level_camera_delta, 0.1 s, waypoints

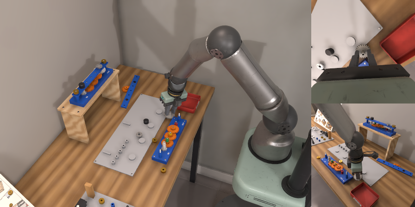R 51 1002 1040, -15 99 6, 89 10 45, 24. Camera 1025, -1 67 74, 100 2 0

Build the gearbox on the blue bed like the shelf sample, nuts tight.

R500504500500500500500
